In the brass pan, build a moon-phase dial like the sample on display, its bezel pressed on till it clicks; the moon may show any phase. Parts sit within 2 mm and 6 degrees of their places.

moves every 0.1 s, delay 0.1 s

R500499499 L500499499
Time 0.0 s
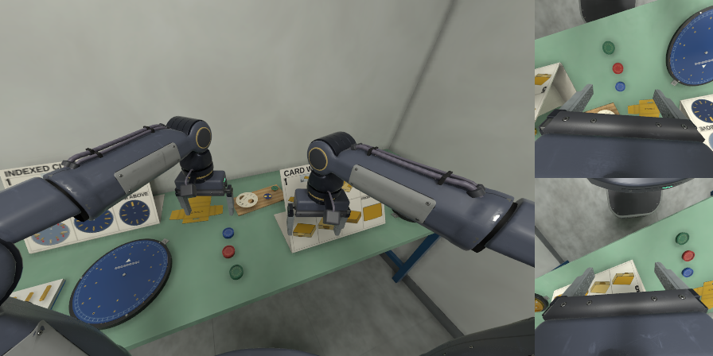C537 R534599326500600500400500501110e578538262 L464596341500600500400500500110e432538269

R500498499 L500498499
R500493499e500494500 L500493499e500494500
R500487499e500486500 L500486499e500486500
R500480499e500479500 L500480499e500479500
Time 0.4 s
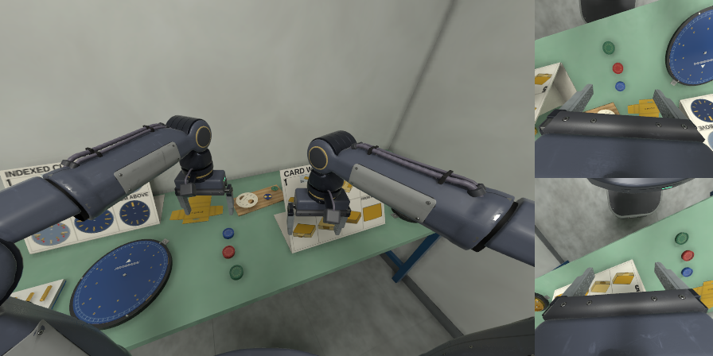C537 R534598326500600500400500500110e578538262 L464595341500600500400500500110e432538269

R500475499e500477500 L500476499e500477500
R500471499e500477500 L500471499e500477500
R500473499e500477500 L500472499e500477500
R500476499e500478500 L500475499e500478500
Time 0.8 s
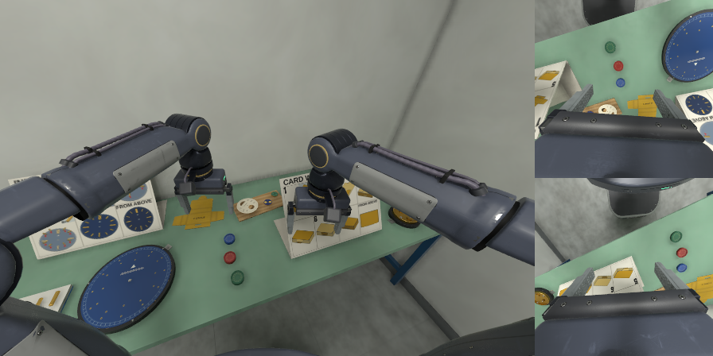C537 R534597326500600500400500501110e578538262 L464594341500600500400500500110e432538269

R500477499e500478500 L500477499e500478500
R500478499e500478500 L500479499e500478500
R500479498e500478500 L500479498e500478500
R500477499e500478500 L500477498e500478500
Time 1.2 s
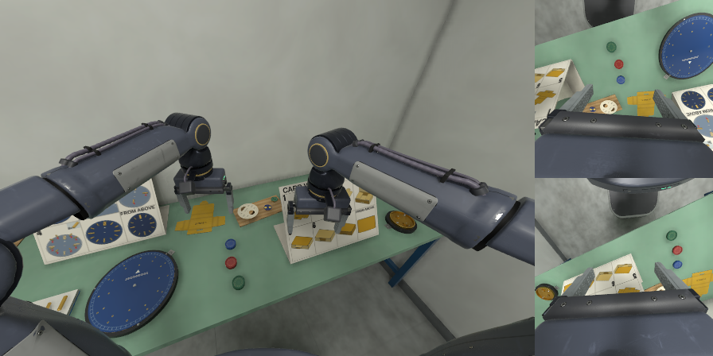C537 R534597326500600500400500501110e578538262 L464594341500600500400500500110e432538269

R500477499e500478500 L501476499e500478500
R500479499e500478500 L500478499e500478501
R500479499e500478500 L500479499e500478500
R500478499e500479500 L500479499e500478500
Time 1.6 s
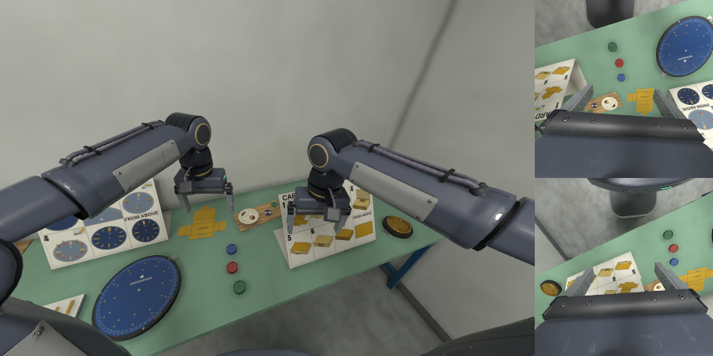C537 R534597326500600500400500501110e578537262 L464594341500600500400500500110e432538269

R500478499e500479500 L500478499e500479500
R500479499e500479500 L500479499e500479500
R500483498e500479500 L500483499e500479500
R500490498e500484500 L500489499e500484500
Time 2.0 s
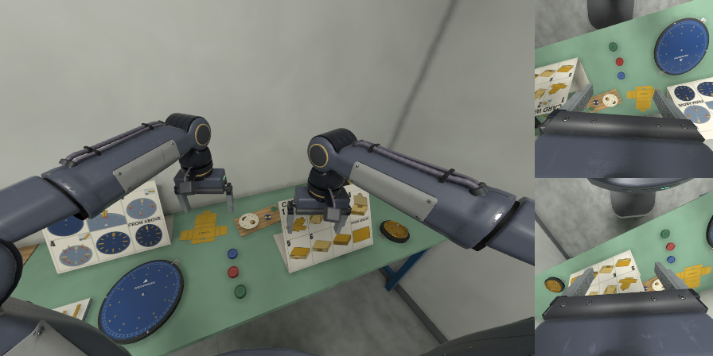C537 R534598326500600500400500500110e578537262 L464595341500600500400500500110e432538269

hold
hold
hold
R500498499
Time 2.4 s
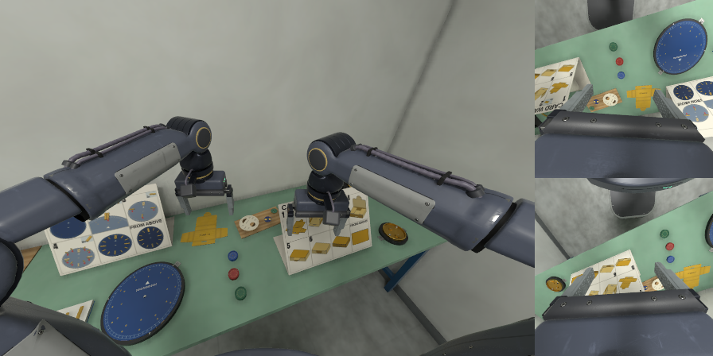C537 R534599326500600500400500501110e578537262 L464596341500600500400500500110e432538269

hold
B501499503
B505494514
B511488530
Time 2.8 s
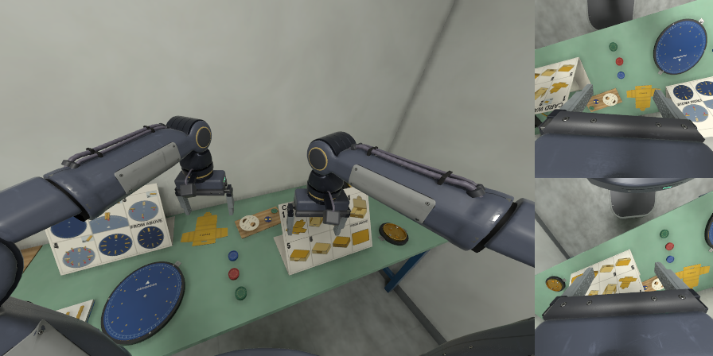C537 R534599327500600500400500501110e579537263 L464596341500600500400500500110e433538270

B518481547
B523476559
B526473569
B526473570
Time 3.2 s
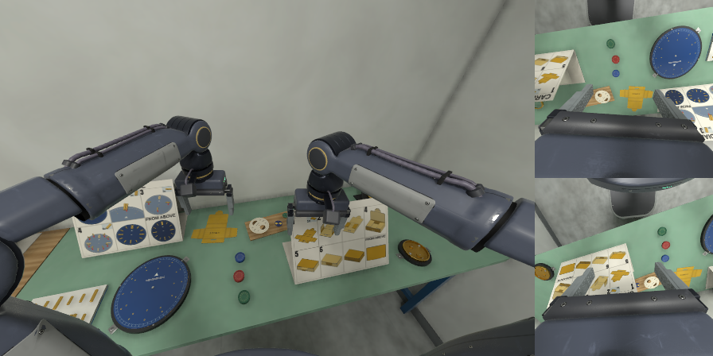C537 R534599327500600500400500501110e578537262 L464596341500600500400500500110e432538269

B524476563
L499499497 B520479554
B515484540
B507492521
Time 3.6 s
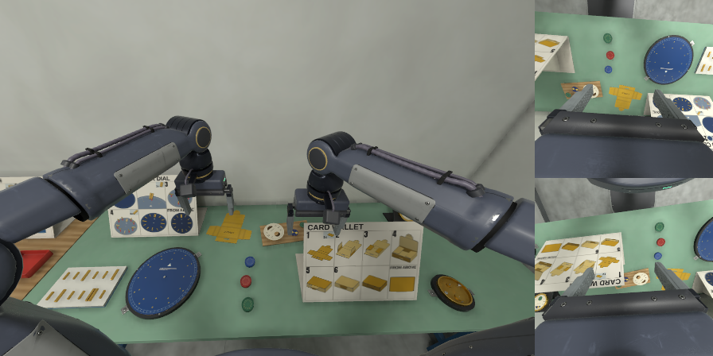C537 R534599326500600500400500501110e578537261 L464596340500600500400500500110e432538268

hold
hold
hold
hold
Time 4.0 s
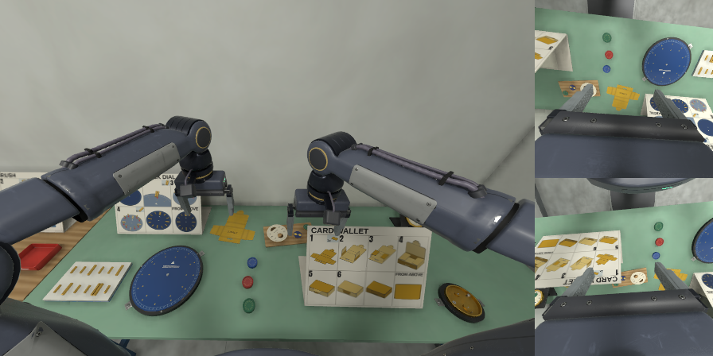C537 R534599326500600500400500500110e579537262 L464595341500600500400500500110e433538269

hold
hold
hold
R500503507500502500460
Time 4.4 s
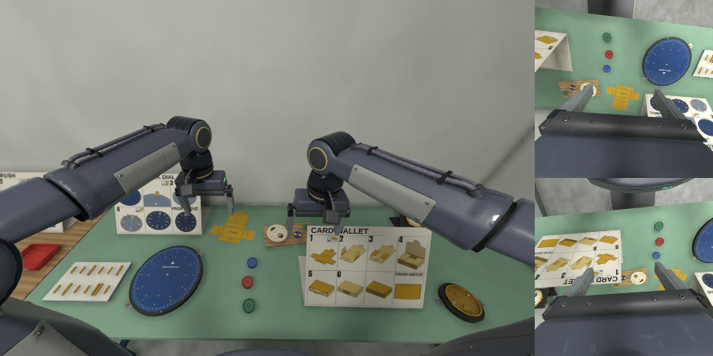C537 R534599326500600500400500501110e578537262 L464596341500600500400500500110e432538269

R501508518500505500460
R502514531500509500460
R502518540500512500500
R502520546501513500460
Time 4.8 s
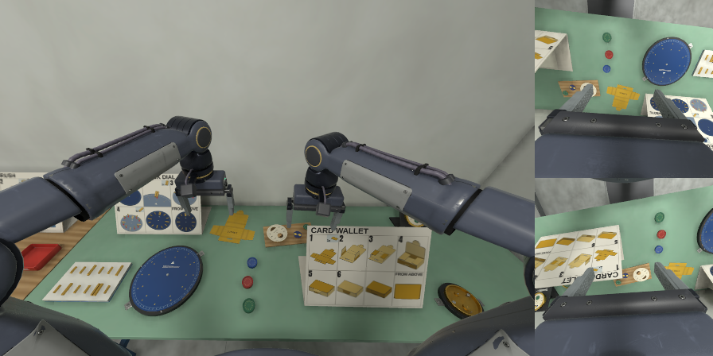C537 R534604338500600499401500512094e574538271 L464596341500600500400500500110e432538269

R503521549501514500464
R504521551501514500500
R503521551501514500500
R503523550501514500500
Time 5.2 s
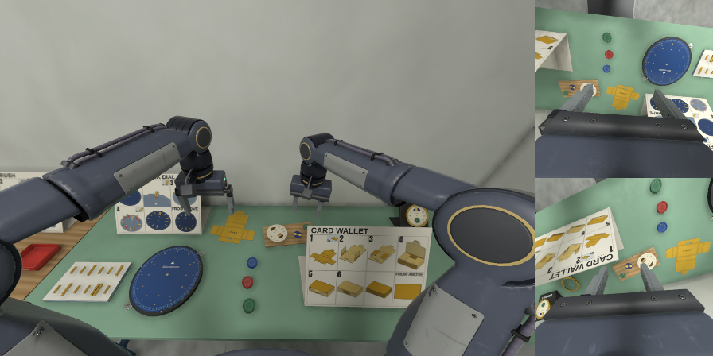C537 R535613359500600499405500531058e567543288 L464596341500600500400500500110e432538269

R503527546501514500500
R503536537501514500500
R503545527501514500500
R503551519501514500500
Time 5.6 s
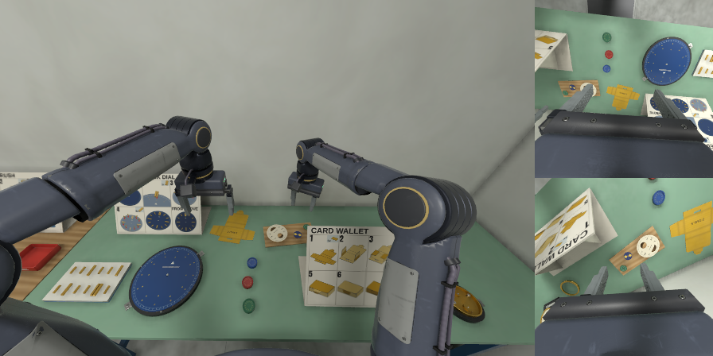C537 R537627375500600500413500549058e562551303 L464596340500600500400500500110e432538268

R503553515501514500500
R503552512501514500500
R502551511501514500500
R502552510500514500500
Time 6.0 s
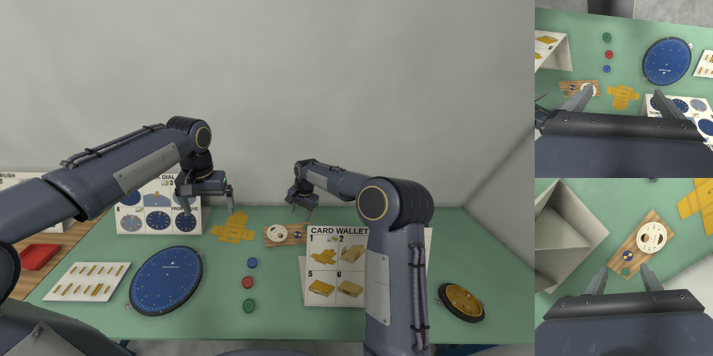C537 R538649381500600500425500566058e559559312 L464596340500600500400500500110e432538268

R502554510500514500500
R502552508501513500500
R502547506501512500500
R502538502501509500500
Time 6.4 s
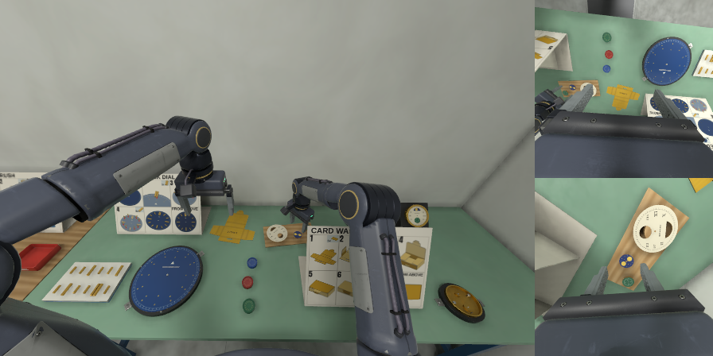C537 R539671385500600500439500579058e555570321 L464596340500600500400500500110e432538268

R501530500501505500500
R500521499
R500515499500501501500
R500507499
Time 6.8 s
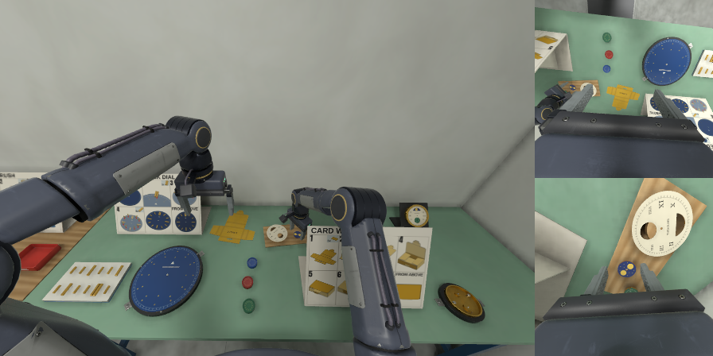C537 R539681385500600500443500582058e555575324 L464596340500600500400500500110e432538268

R500502499500500500500
hold
hold
hold
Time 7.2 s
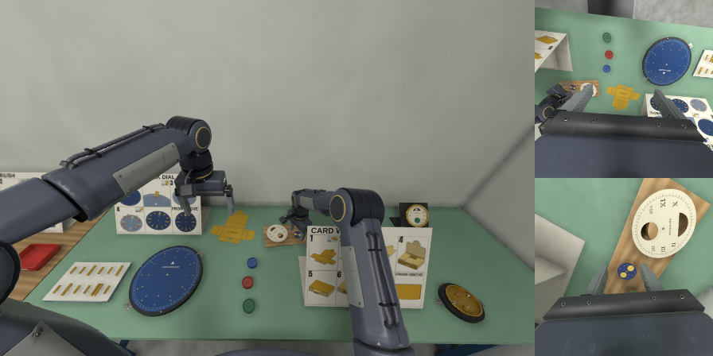C537 R539682385500600500443500582058e554576324 L464596340500600500400500500110e432538268

hold
hold
R501498499
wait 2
R500500498
hold
R500499499
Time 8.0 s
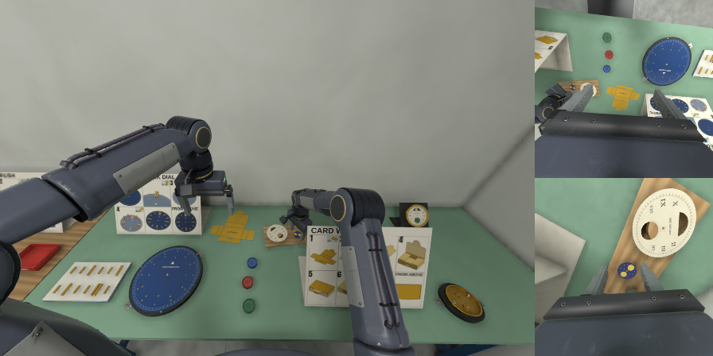C537 R539682385500600500443500582058e554575324 L464596340500600500400500500110e432538268

hold
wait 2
R500505503
R501510506
R501512505
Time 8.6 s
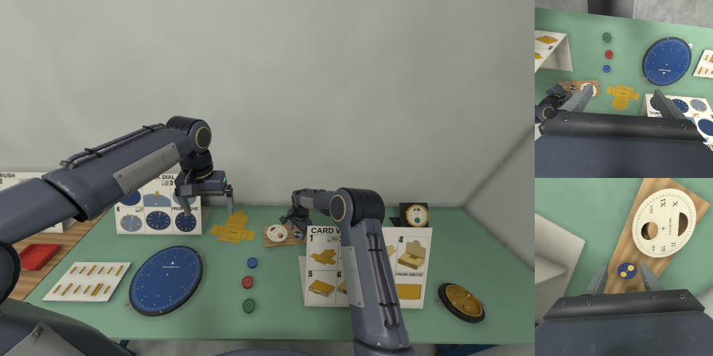C537 R539683386500600500443500582058e554578326 L464596340500600500400500500110e432538269

R501509502
R500505499
hold
hold
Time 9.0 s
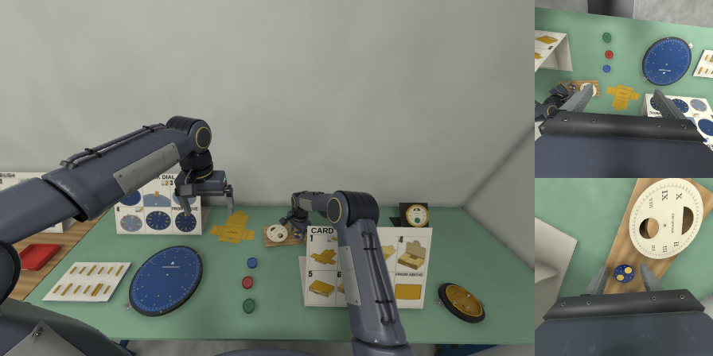C537 R539687387500600500443500582058e554579327 L464596340500600500400500500110e432538268

R500499499500500500460
R500499499500500500460
R500499499500500500460
hold
R500499499501500500460
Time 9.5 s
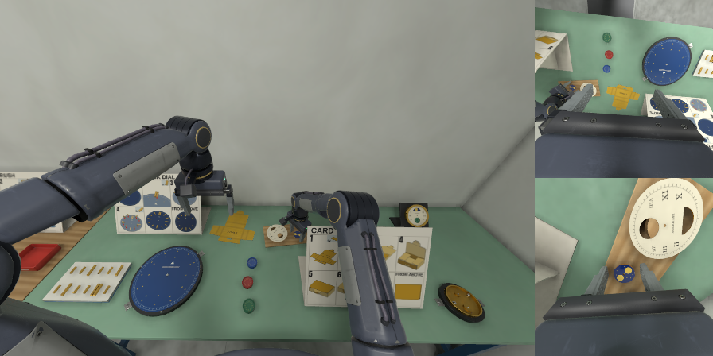C537 R539686387500600500443500582043e554579327 L464596340500600500400500500110e432538268

R500499499501500500461
hold
hold
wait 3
R500494499
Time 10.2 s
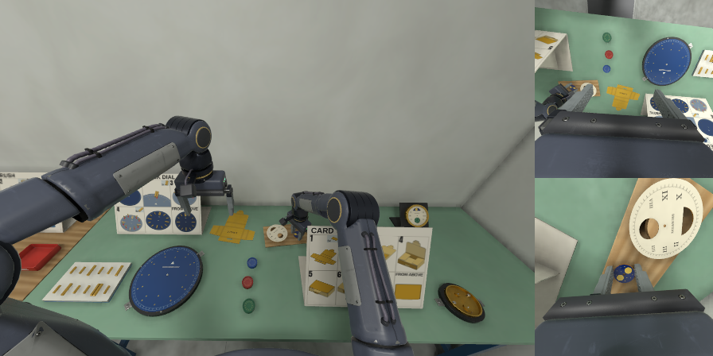C537 R539686387500600501443500582038e554579326 L464596340500600500400500500110e432538268

R500487499
R500480499
R501478498
R501481499
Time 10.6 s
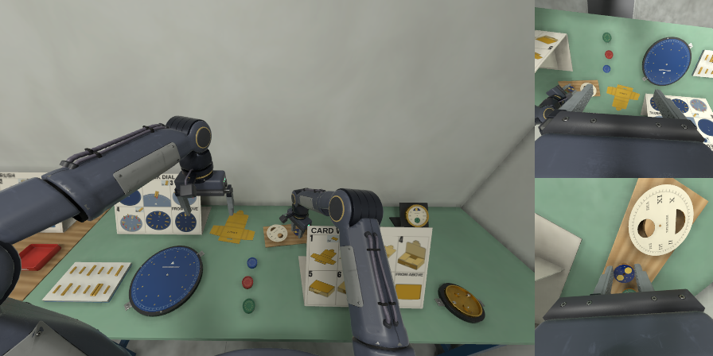C537 R539680387500600501443499582038e554575324 L464596340500600500400500500110e432538268

R500487499
R500493500
R500497499
hold
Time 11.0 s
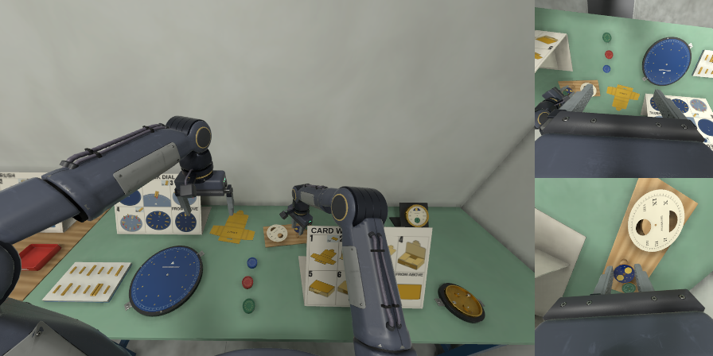C537 R539676387500600501443500582038e555574323 L464596340500600500400500500110e432538268

hold
R506491498500499500500
R513481498500498500500
R524469498500497500500
R533461497500497500500
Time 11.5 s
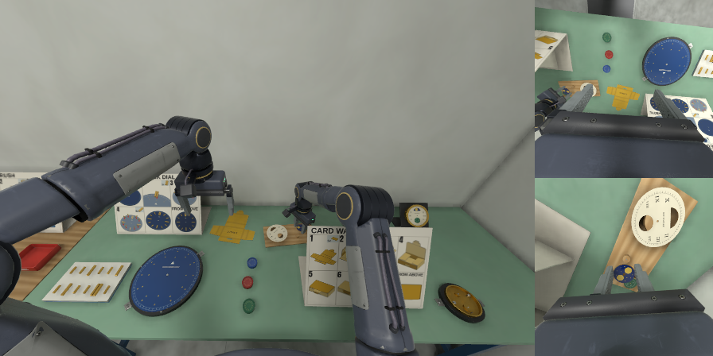C537 R544670386500600501440500580038e558570321 L464596340500600500400500500110e432538268

R539458496500497500500e527482484
R540458494499496500500
R540459492499496500500
R540458490500496500500
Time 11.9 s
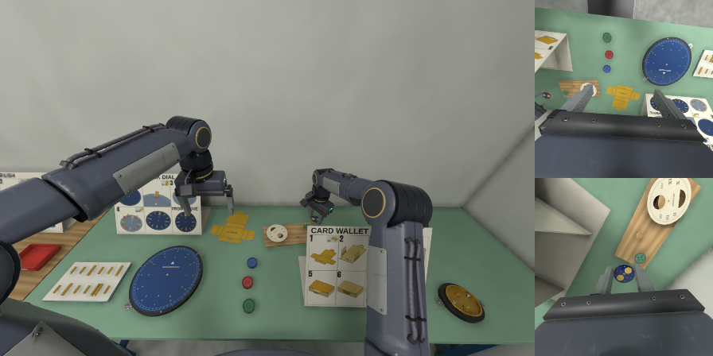C537 R560653384500600500436500577038e568562313 L464596340500600500400500500110e432538268

R541458488500496500500
R540459486500496500500
R541459484500496500500
R540460482500496500500
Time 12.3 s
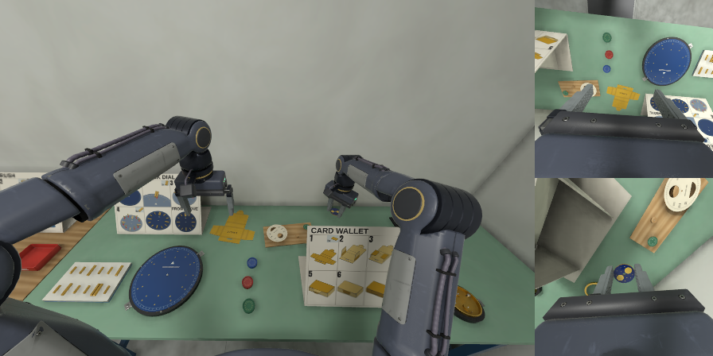C537 R577636379499600501432499573038e576555303 L464596340500600500400500500110e432538268

R539462479500496499500
R539464477499496499500
R540466474499496500500
R541469471500496500500
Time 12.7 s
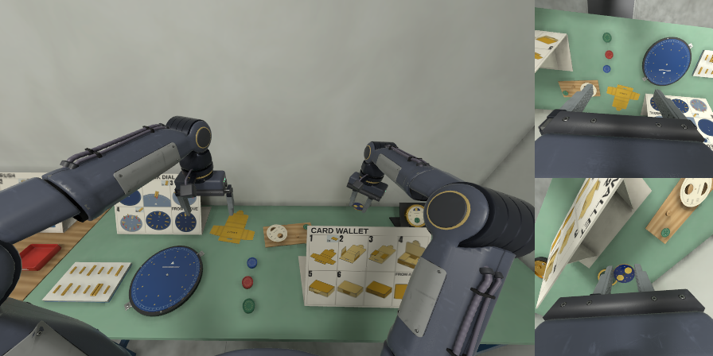C537 R593621370500600500428500569038e582550293 L464596340500600500400500500110e432538269

R540474467500496500500
R540479464500495500500
R541487462500496500500
R542495461500496500500
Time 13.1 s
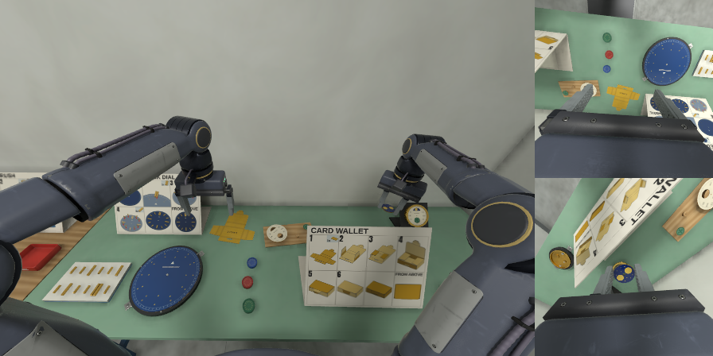C537 R610613356499600501423499564038e586546282 L464596341500600500400500500110e432538269

R543504461499496500500
R542511463499496499500
R542519465500496499500
R542524467500496500500
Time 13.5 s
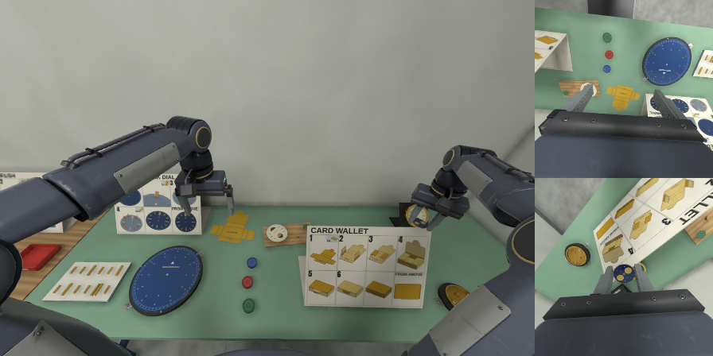C537 R628617341500600500420500560038e590545274 L464596341500600500400500500110e432538269

R540530470500496500500
R539533474500496500500
R539536477500496499500
R539537480500496499500
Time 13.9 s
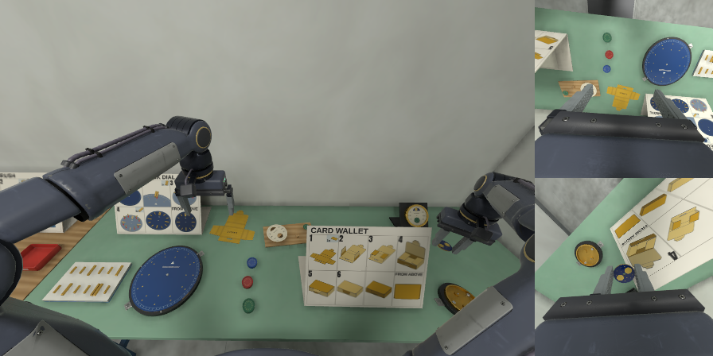C537 R644631331499600500416499555038e595548275 L464596341500600500400500500110e432538269

R538539482500496499500
R537540484501496500500
R536542487501496500500
R535543488500496499500
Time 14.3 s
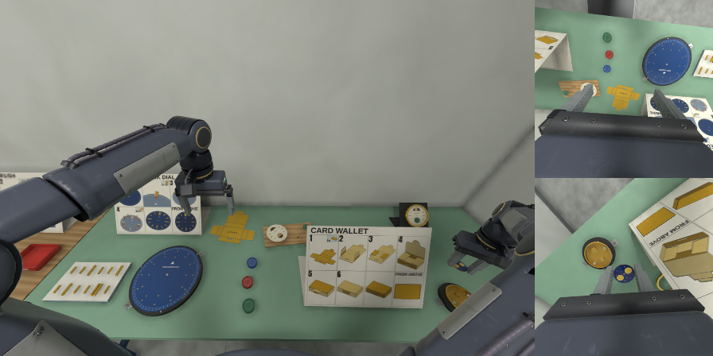C537 R660648325499600500413499550038e604556281 L464596341500600500400500500110e432538269

R534545490500496499500
R532544493500496499500
R530547494500496500500
R525546495500496499500
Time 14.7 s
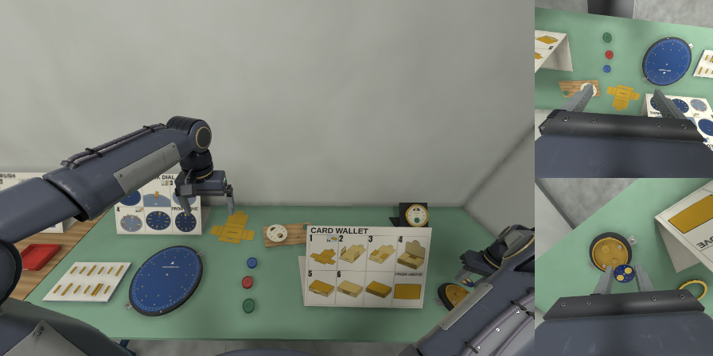C537 R674667321499600499411499545038e615571286 L464596341500600500400500500110e432538269

R516539497501497499500
R508531498
R502521499
R500515499
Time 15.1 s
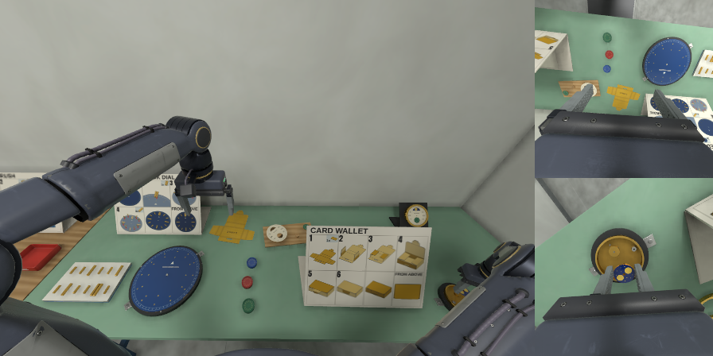C537 R678681320500600500409500542038e620580288 L463596341500600500400500500110e432538269

R499507500
hold
hold
hold
hold
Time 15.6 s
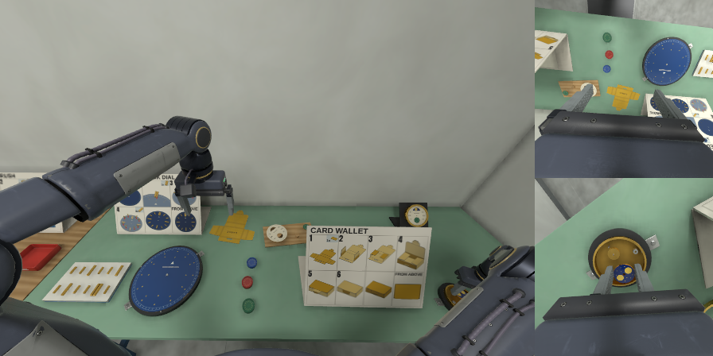C537 R679683321500600500409500542038e621582288 L464596341500600500400500500110e432538269

hold
hold
R498498500
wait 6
R500502500500498500500
R500505501
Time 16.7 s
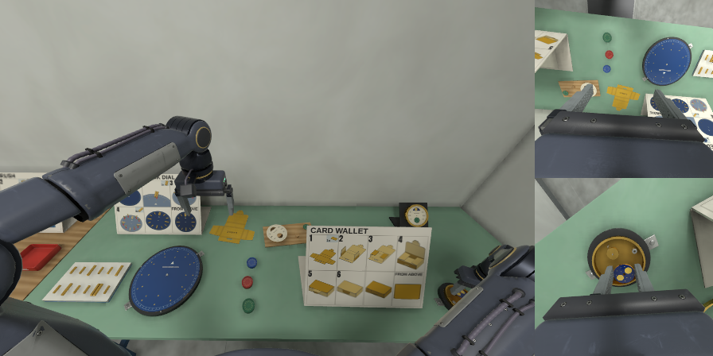C537 R678683321500600500409500542038e621582288 L464596341500600500400500500110e432538269

R500505501
R500503500
R499502499
R499502499
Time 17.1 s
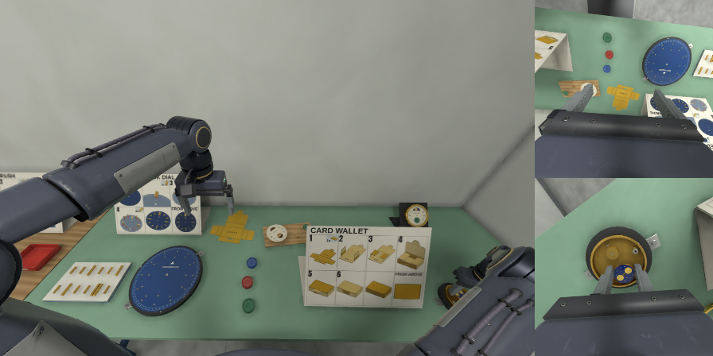C537 R679685321500600500409500541038e622584289 L464596341500600500400500500110e432538269

R499501499
hold
R499500499
hold
hold
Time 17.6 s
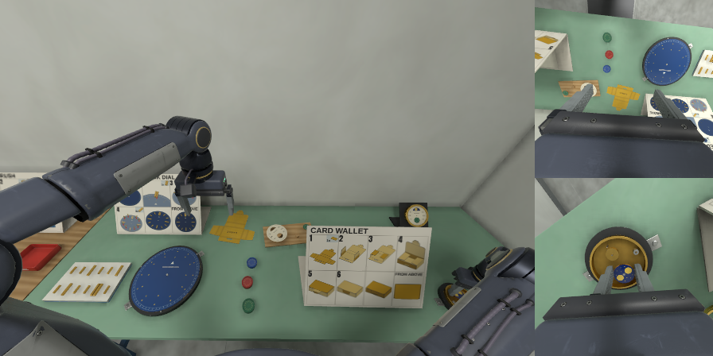C537 R679686321500600500409500541038e622584289 L464596341500600500400500500110e432538269

R499499499500499500500 L499500499
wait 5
R499499499500500500514
R499499499500500500505
hold
hold
